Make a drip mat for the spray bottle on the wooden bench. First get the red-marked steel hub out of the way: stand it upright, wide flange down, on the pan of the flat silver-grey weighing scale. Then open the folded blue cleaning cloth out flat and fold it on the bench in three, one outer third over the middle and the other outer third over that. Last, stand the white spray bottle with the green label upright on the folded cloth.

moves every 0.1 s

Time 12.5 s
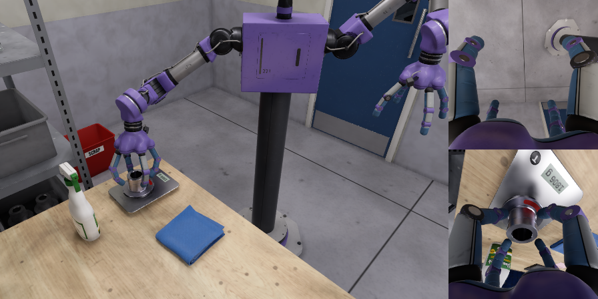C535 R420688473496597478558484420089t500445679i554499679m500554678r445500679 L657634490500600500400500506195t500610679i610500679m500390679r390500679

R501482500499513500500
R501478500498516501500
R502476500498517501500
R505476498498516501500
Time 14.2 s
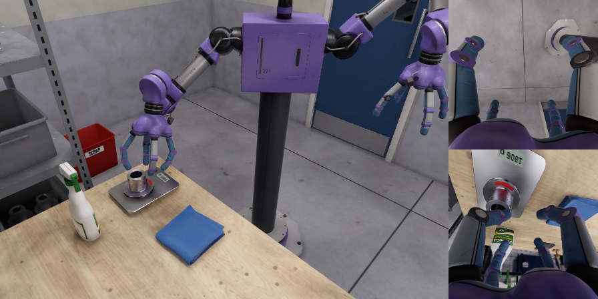C535 R434670466485593467536475410079t500452682i550500680m500551680r434500681 L657634490500600500400500506195t500610679i610500679m500390679r390500679

Rt500514498i487500496m500495501r487500500
Rt500515497i487500496m500494501r487500500
Rt500512497i488500495m500493500r487500499
Rt500506499i488500495m500492499r487500499
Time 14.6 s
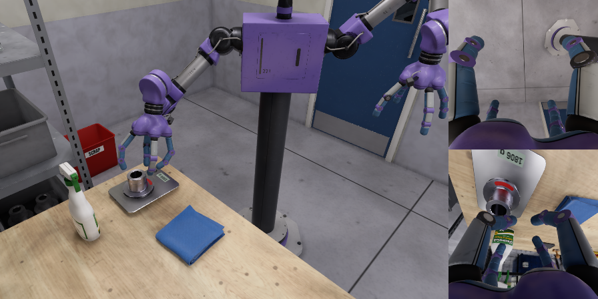C535 R434670466485593467536475410055t500469679i533500674m500544681r419500680 L657634490500600500400500506195t500610679i610500679m500390679r390500679

Ri488500495m500491499r487500499
Ri489500494m500491499r487500498
Ri489500494m500491499r487500497
Ri489500494m500493499r487500497
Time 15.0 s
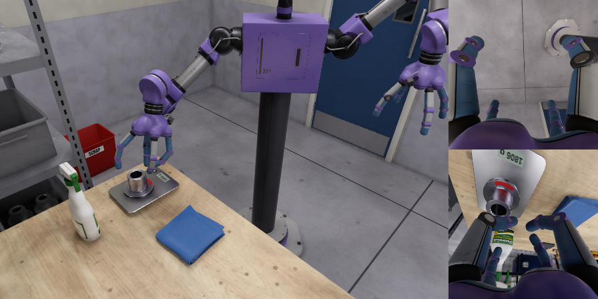C535 R434670466485593467536475410043t500470679i519500667m500533680r403500678 L657634490500600500400500506195t500610679i610500679m500390679r390500679

Ri490500493r487500496
R501500499500499500500i490500493m500498499r487500496
R504502497500495500500i490500492r487500495
R509503495500491500500i491500492r487500495
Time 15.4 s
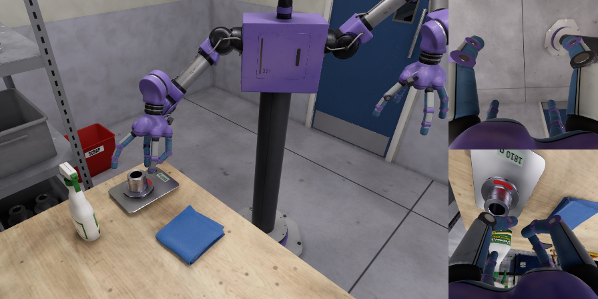C535 R435671465486593467540475412040t500470679i507500658m500530679r387500673 L657634490500600500400500506195t500610679i610500679m500390679r390500679

R513505492500487500500i491500492r487500494
R516505489500484501500i491500492r487500494
R517506489500482501500i492500491r490500495
R518506489500481501500i492500491r492500496
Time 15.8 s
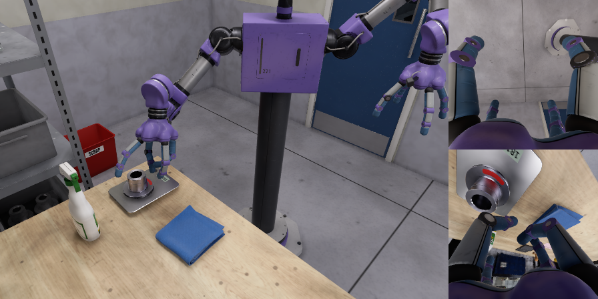C535 R442673460494593465561476424040t500470679i496500647m500530679r372500666 L657634490500600500400500506195t500610679i610500679m500390679r390500679

R518506489500481501500i493500491r494500497
R519506488500482501500i493500491r495500498
R518506488499482501500i494500490r496500498
R518506488499482501500i494500490r496500498
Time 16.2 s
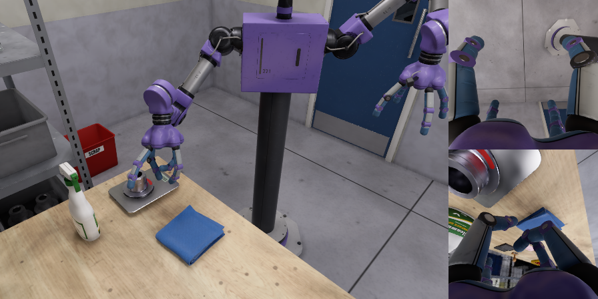C535 R450676455502593464580477444040t500470679i488500636m500530679r366500664 L657634490500600500400500506195t500610679i610500679m500390679r390500679

R518506489499482502500i494500490r496500498
R519506489499482504500i495500490r496500498
R518506489499482505500i495500491r496500498
R518506489499483505500i495500492
